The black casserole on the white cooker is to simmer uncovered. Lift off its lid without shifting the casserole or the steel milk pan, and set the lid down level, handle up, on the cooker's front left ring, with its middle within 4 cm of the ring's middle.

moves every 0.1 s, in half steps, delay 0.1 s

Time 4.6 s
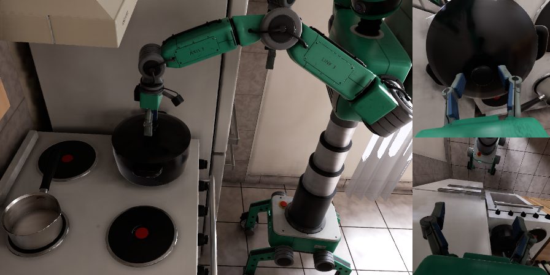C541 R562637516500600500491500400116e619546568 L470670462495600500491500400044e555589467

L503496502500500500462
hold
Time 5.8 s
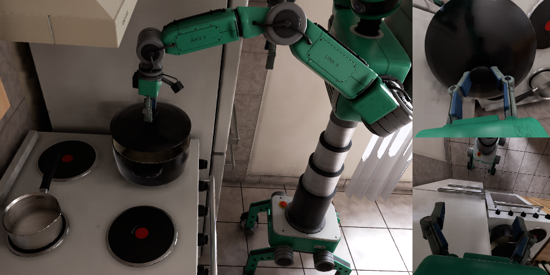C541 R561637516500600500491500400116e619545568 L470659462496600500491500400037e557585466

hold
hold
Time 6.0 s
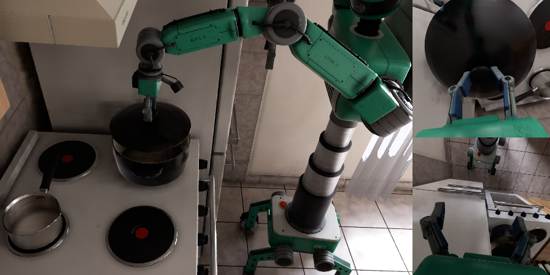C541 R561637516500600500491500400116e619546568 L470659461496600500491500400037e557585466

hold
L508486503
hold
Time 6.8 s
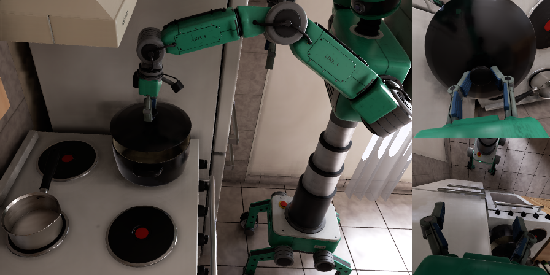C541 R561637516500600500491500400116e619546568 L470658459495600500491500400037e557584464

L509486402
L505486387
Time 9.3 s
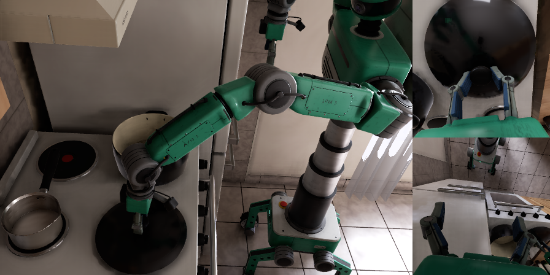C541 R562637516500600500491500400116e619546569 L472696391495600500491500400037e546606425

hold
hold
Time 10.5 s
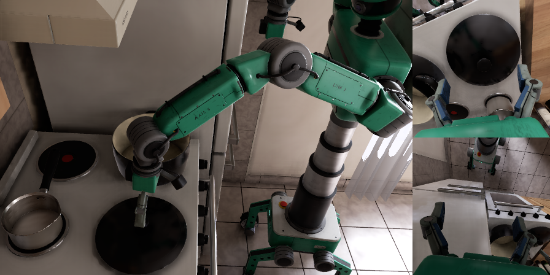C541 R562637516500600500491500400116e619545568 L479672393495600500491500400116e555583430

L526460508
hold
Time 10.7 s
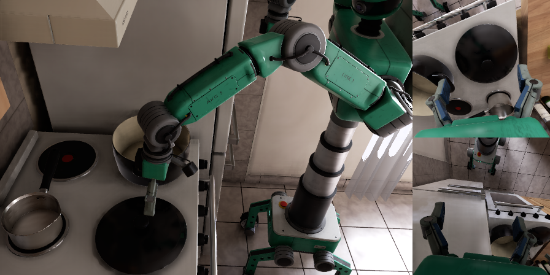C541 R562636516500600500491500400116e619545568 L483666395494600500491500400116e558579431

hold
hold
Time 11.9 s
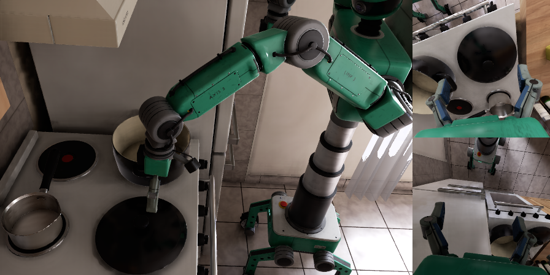C541 R562637516500600500491500400116e619545568 L483665395495600500491500400116e558580431

hold
hold
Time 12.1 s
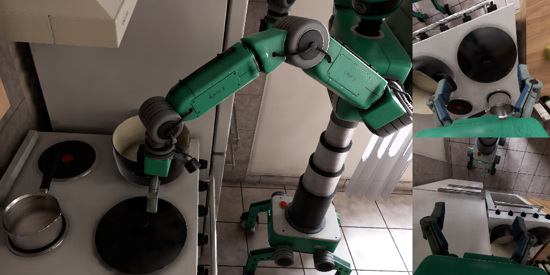C541 R562637516500600500491500400116e619545568 L483665395495600500491500400116e558580431

hold
hold
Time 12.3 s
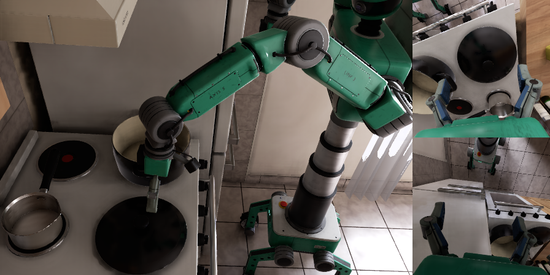C541 R562637516500600500491500400116e619545568 L483665395495600500491500400116e558580431

done
